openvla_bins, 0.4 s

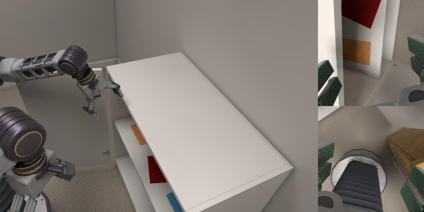R -261 216 591, -7 73 68, -33 62 -71, 112. L -196 -2 980, 34 63 70, -66 69 -29, 112. Camera 1480, 7 -73 -68

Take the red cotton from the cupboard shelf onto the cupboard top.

128 128 128 128 128 128 255 128 131 127 134 133 130 255
